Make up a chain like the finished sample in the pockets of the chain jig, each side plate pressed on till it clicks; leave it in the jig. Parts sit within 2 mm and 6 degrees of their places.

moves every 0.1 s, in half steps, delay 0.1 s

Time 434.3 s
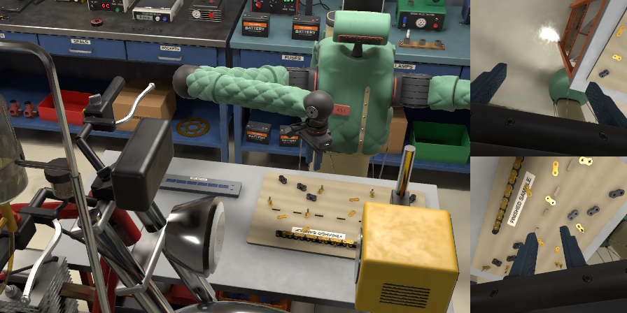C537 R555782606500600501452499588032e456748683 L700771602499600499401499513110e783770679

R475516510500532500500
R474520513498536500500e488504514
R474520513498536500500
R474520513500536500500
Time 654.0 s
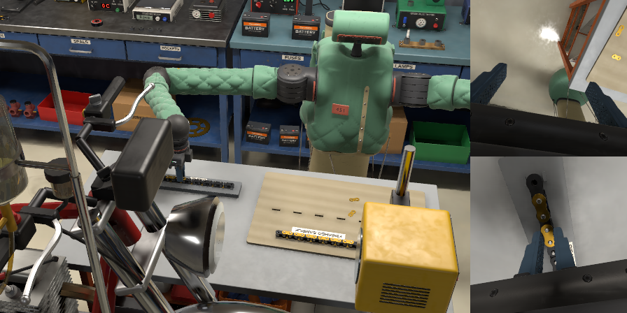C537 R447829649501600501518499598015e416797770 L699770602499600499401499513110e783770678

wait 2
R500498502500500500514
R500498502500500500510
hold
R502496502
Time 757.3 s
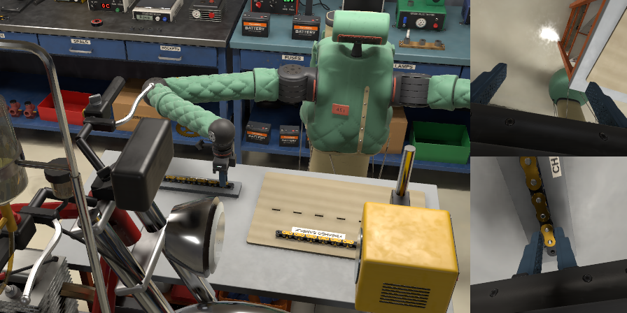C537 R484829642501600501518499598016e417797747 L700770602499600499401499513110e783769679

hold
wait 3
R500496502
hold
R500494502
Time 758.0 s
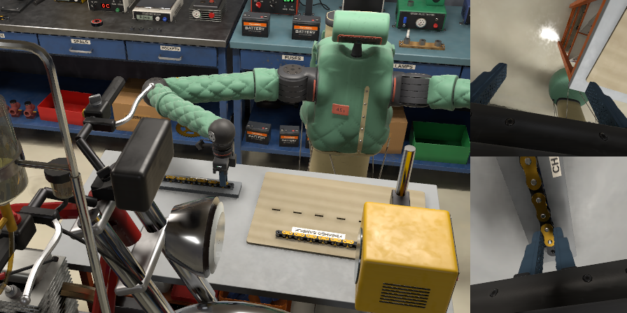C537 R484829642501600501518499598015e417797747 L700770602499600499401499513110e783769679

hold
hold
hold
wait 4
R500498502
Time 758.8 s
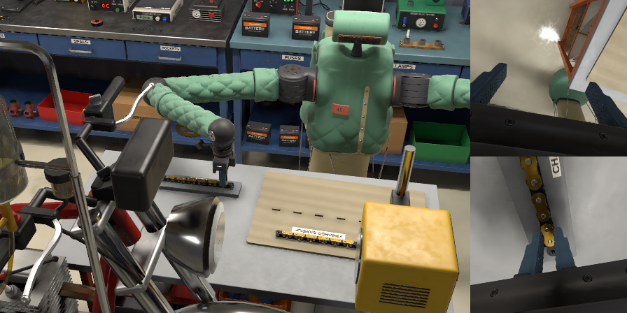C537 R484829642501600501518499598015e417797747 L700770602499600499401499513110e783769679

hold
hold
R502498502
hold
hold
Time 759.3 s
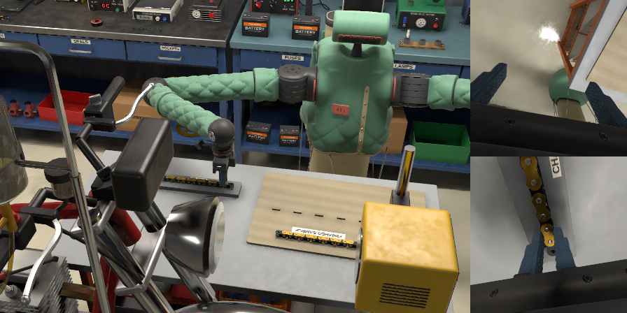C537 R484829642501600501518499598015e417797747 L700770602499600499401499513110e783769679

hold
R500498502500500500515
R500498502500500500510
hold
hold
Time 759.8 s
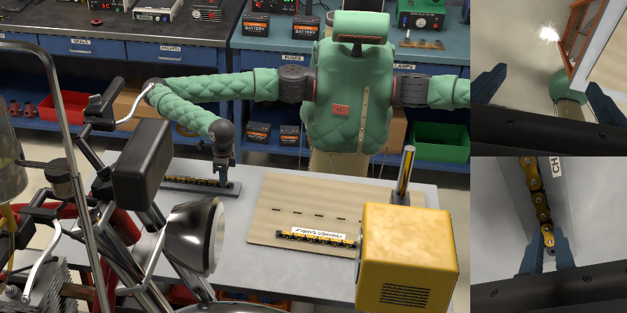C537 R484829642501600501518499598015e417797747 L700770602499600499401499513110e783769679

R500496502
hold
hold
hold
R500484502498500500540
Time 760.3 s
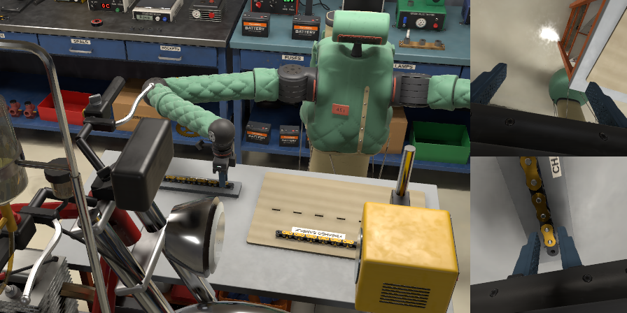C537 R484829642501600501518499598025e417797747 L700770602499600499401499513110e783769679

R500466502498500500540
R498446502500500500540
R496434503500500500540
R491428506500500500540
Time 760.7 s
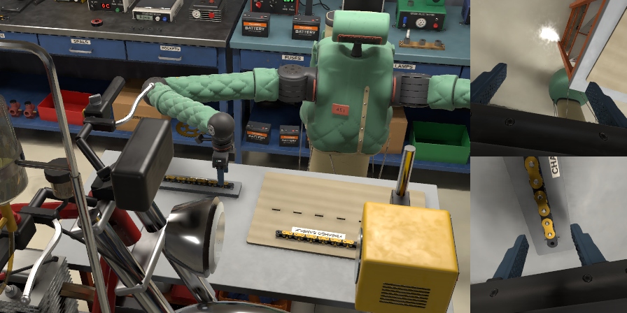C537 R484822642501600500518500598070e417796746 L700770602499600499401499513110e783769679

R485428507500500500532
R483432507
R485440507
R489454506
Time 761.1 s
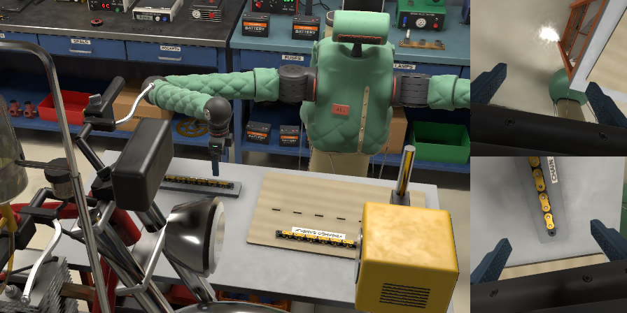C537 R481808643501600500518500598110e417794745 L700770602499600499401499513110e783769679

R492468503
R498482502
R500492502
hold
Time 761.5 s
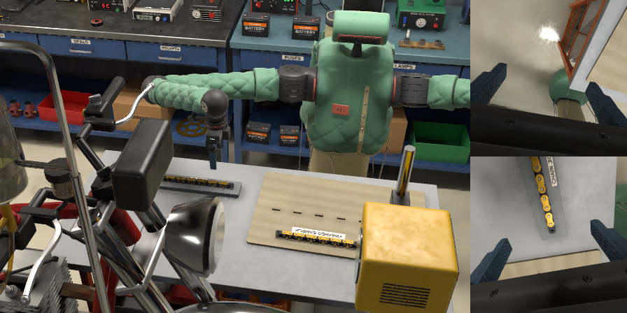C537 R479802644501600500518500598110e418792744 L700770602499600499401499513110e783769679

hold
hold
hold
hold
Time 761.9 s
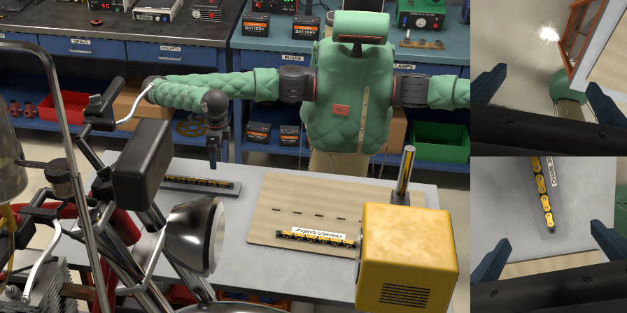C537 R479802644501600500518500598110e418792744 L700770602499600499401499513110e783769679

hold
hold
hold
hold
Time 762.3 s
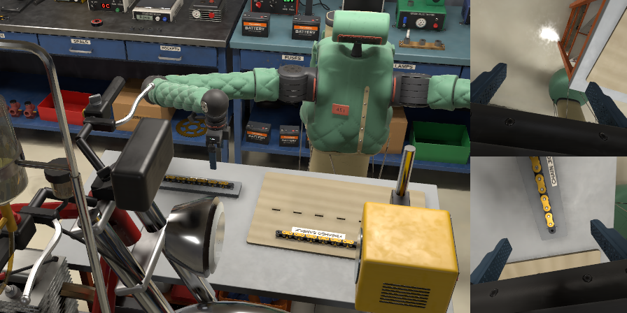C537 R479802644501600500518500598110e418792744 L700770602499600499401499513110e783769679

done
